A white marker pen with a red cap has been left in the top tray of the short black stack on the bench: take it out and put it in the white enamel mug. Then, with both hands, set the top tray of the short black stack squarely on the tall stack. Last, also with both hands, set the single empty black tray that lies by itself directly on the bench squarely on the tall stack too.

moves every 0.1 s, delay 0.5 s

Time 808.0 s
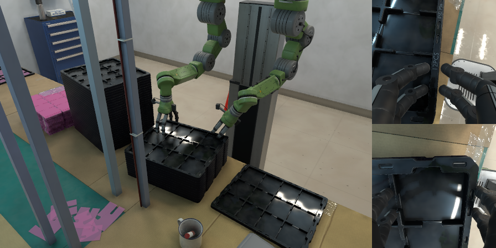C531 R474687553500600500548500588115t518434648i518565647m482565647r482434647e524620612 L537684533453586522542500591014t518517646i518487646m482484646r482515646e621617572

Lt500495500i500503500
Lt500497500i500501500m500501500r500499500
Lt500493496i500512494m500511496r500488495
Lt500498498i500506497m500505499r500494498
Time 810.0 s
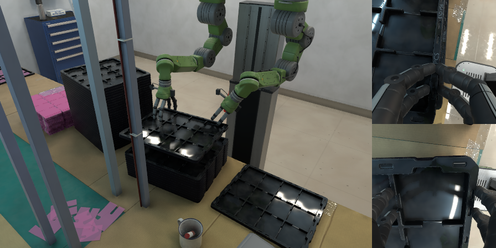C531 R471664550495600493549508587115t518434648i518565647m482565647r482434647e524614612 L534663530450585516543509590000t518508647i518495646m482487646r482513646e622618572

R475455510494503503500 L473457505496503504500
R468461518495503502500e481488495 L466463512497503503500
R463471526497503501500 L460472520498503502500
R460481532499504501500 L457481525499503502500
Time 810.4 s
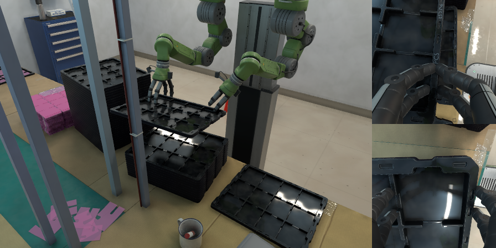C531 R467641547489598483550520584115t518434648i518565647m482565647r482434647e521612609 L529641526444583508544521588000t518508646i518495646m482487646r482513646e619613569

R460490536500504500500e490491503 L457489529501504501500e455524481
R461496538501504499500e480491505 L458494532502504500500e455522485
R460499538502504499500 L457497532502503500500e460506493
R460499538502503499500 L457498532503503500500
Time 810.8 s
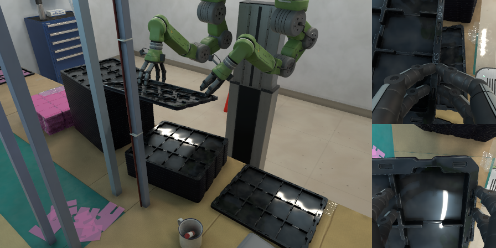C531 R457621550484596475551530581115t518434648i518565647m482565647r482434647e514606607 L518623527440580505546529584000t518508646i518495646m482487646r482513646e612609562

R462501539502504499500 L459500533503504500500
R463500540502504499500 L460498534503504500500
R465501541502504498500 L461498534504503499500
R465501541503504498500 L461498533504503499500
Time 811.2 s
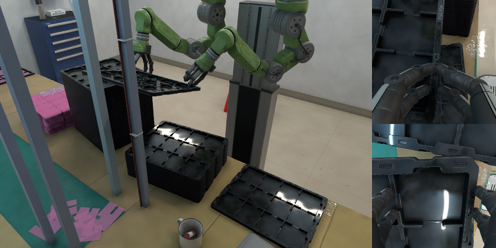C531 R439617565483596476555529578115t518434648i518565647m482565647r482434647e506601608 L500618538440580508550529582000t518508646i518495646m482487646r482513646e596614556

R466501541504504498500 L462498533505504499500
R467501541504504497500 L463499534505504498500
R468502542504504496500e470480512 L463499535505504498500e462486507
R468502544505505496500e470478513 L463498536506504498500e478495504
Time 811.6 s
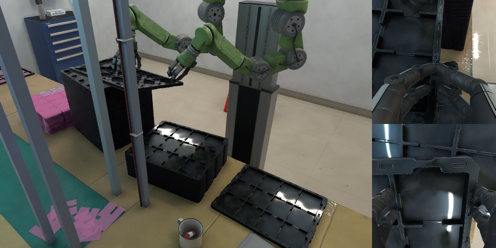C531 R422617582485597480559525577115t518434648i518565647m482565647r482434647e495596611 L481618553442580514554525580000t518508646i518495646m482487646r482513646e581610556

R469502543505505496500e483490507 L464498536507504497500t500498499e463479508
R471501543506504496500e467481513 L465498535506505496500e477485504
R473501539505504496500e467481513 L468497532506504497500
R476500533504503497500e470485512 L472498527505503496500
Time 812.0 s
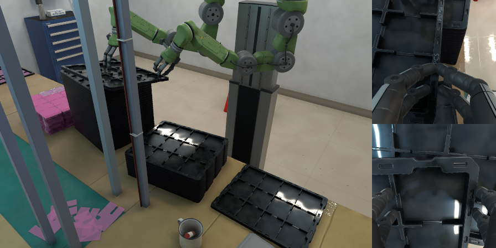C531 R407618600489598486564518574115t518434648i518565647m482565647r482434647e483589616 L464618567447582522559517579000t518508646i518495646m482487646r482513646e566603558

R483500524503502498500 L481497519503502498500e476476506
R491499515502502499500 L489499512502501499500e486484504
R498498507 L497499505e492492501
Le496498500
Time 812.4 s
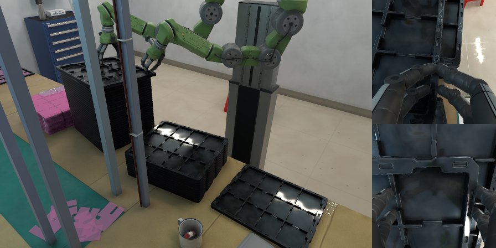C531 R393619619496600495570507571115t518434648i518565647m482565647r482434647e470580622 L448618583453582532565507576000t518508646i518495646m482487646r482513646e550595562

hold
hold
Rt500534502i500445498m500445498
hold
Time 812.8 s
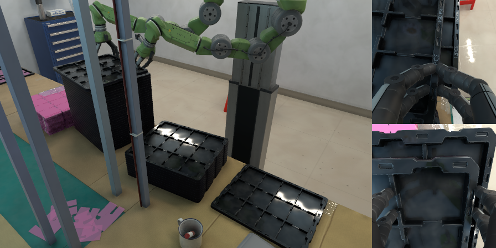C531 R384620630501600500573500569115t518434648i518565647m482565647r482434647e460574626 L438617592458582538567500574000t518508646i518495646m482487646r482513646e540585564

R501500505 L502500505
R503501511 L503501511
R504503518 L504504518
R504505524 L505506524
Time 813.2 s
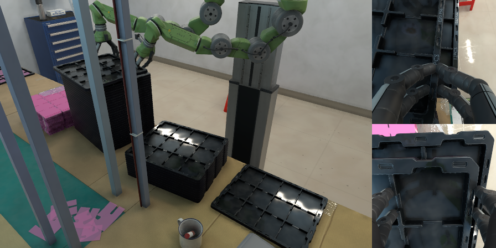C531 R385619630500600500573500569115t518434648i518565647m482565647r482434647e460574626 L438617593458582539567500574000t518508646i518495646m482487646r482513646e540585565

R504507526 L504507526
R504508523 L504508524
R503508516 L503509517
R503508508 L503508508
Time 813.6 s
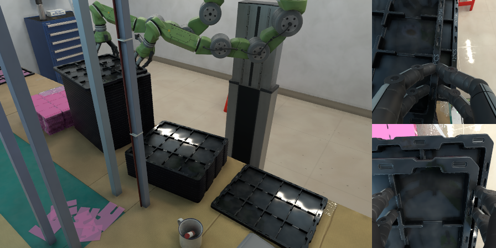C531 R384620633500600500573500569115t518434648i518565647m482565647r482434647e460574627 L438618595458582539567500574000t518508646i518495646m482487646r482513646e540586566

R502506502 L503507502
R503505499 L503506499
R503504499 L503504499
R504503500 L504502500m500506498
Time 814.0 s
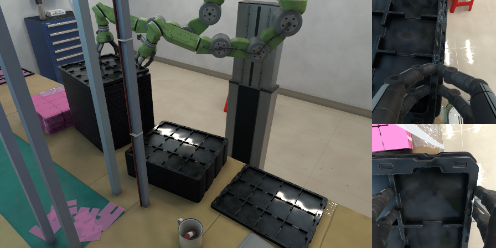C531 R385624643500600500573500569115t518434648i518565647m482565647r482434647e461576632 L439621605458582538567500574000t518508646i518495646m482487646r482513646e541587570

R504503500
R504503500 L504501500
R504503500 L504501500
hold
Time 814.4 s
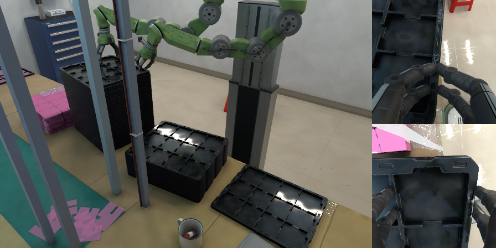C531 R385627645500600500573500569115t518434648i518565647m482565647r482434647e461578633 L439625607458582538567500574000t518508646i518495646m482487646r482512646e541589571

hold
R504503500
R504503499 L504501499
R504503499
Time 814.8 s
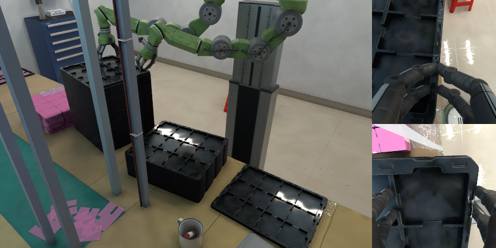C531 R386627645499600500573501569115t518434648i518565647m482565647r482434647e461579633 L440625607457582538567500574000t518508646i518495646m482487646r482512646e542589571

hold
hold
R502500500
R502500500500500500500t500525502i500458501m500458501r500543501 L502500500t500498499i500503499
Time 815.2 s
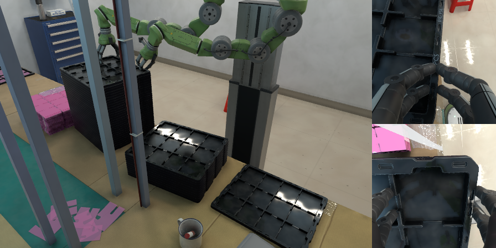C531 R386627645499600500573501569115t518434648i518565647m482565647r482434647e462579633 L440625607458582538567500574000t518508646i518495646m482487646r482512646e542590571

Rt500508502i500486503m500486503r500515503 Lt500503499i500497499m500502499r500499499
Rt500499500i500501500m500501500r500499500 Lt500512500i500486501m500495500r500506500
Rt500499500i500501500m500501500r500499500 Lt500517501i500479501m500490501r500511501
Rt500499500i500501500m500501500r500499500 Lm500489501r500511501
Rt500498501i500502501m500502501r500499501 Li500490500m500489501r500507500
R502499500t500494500i500505501m500505501r500496501 L501500500t500501500m500490501
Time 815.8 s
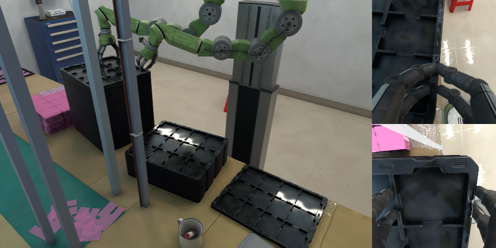C531 R386627644499600500573500569115t518434648i518565647m482565647r482434647e462580633 L440625607458582538567500574000t518509646i518495646m482487646r482512646e542590571

Ri500505500m500505500r500495500 Lm500492501
Rt500497499 Lm500493501
Ri500501499 Li500501500
R502497500m500501499 L502499500
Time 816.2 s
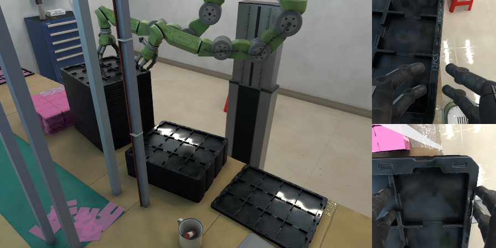C531 R386628644500600500573500569121t518431647i518568647m482568647r482431647e462580632 L441625607458582538567500574032t518525647i518476647m482480646r482522647e542590571

R502490500 L502491500t500499500m500497501
R502482500i500501500 L502482500
R502474500 L502473500m500502500
R503471500 L502471500m500504500
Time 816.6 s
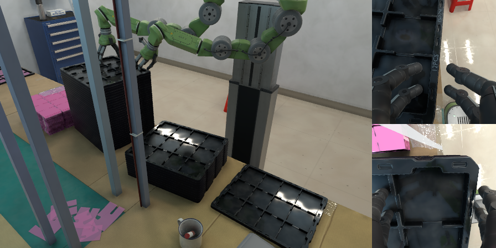C531 R386628644500600500573500569126t518426647i518573647m482573647r482426647e462580632 L440625607458582538567500574034t518525647i518475647m482475646r482524646e542590571

R503479500 L502480500
L502492500m500503500
hold
hold
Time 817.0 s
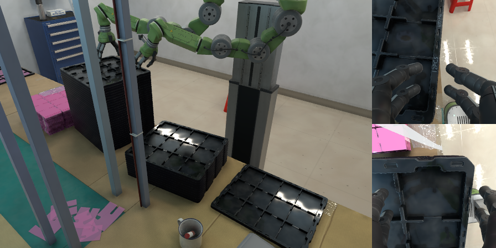C531 R386623644500600500573500569126t518426647i518574647m482574646r482426647e462577632 L440621607458582538567500574032t518524647i518476647m482471647r482524646e542588571

hold
hold
R504498500 L504498500
L505498500
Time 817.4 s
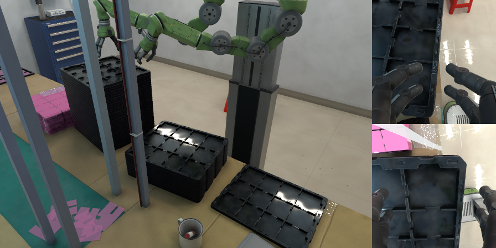C531 R386616644500600500573500569126t518426647i518574647m482574646r482426647e461572633 L440614607458582538567500574032t518524647i518476647m482475647r482524646e541584571

hold
R503499500
hold
hold
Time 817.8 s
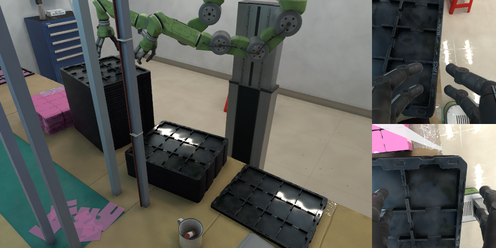C531 R386616644500600500573500569126t518426647i518574647m482574646r482426647e461572633 L440614607458582538567500574032t518524647i518476647m482476647r482524646e541584571

R506499490 L506499491
R511498478 L512499480
R517498465500499500500 L518499468500499500500
R521497456 L522498459
R523498450 L525498453500499500500
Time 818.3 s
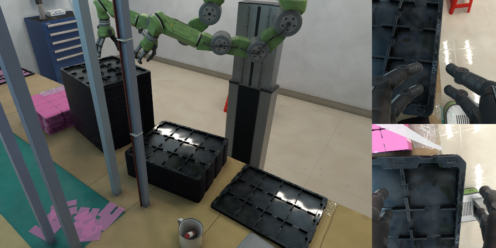C531 R387616644500600500573500569126t518426647i518574647m482574646r482426647e462572632 L441614606458582538567500574032t518524647i518476647m482476647r482524646e541584571

R524498448500499499500 L525498451500499499500
R524499447 L525499451
R523499448 L526500451
R523499448500499500500 L528502452499499499500
